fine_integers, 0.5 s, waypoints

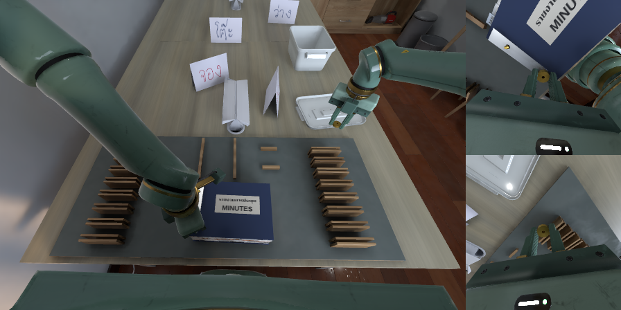R 593 -326 879, 0 0 -100, -53 -85 0, 23. L 275 104 859, 1 -1 -100, -90 -44 -1, 23. Base. Head 2 56. Camera 145 3 1341, 56 2 -83, 3 -100 0
59274,-32588,87924,-30182,8670,45,2313,27548,10396,85869,26647,-16630,192,2266,0,0,0,323,9799

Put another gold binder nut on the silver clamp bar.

59267,-32613,87925,-30177,8660,43,0,27441,10358,85818,21900,-22505,153,1744,-1,13,1,330,9797
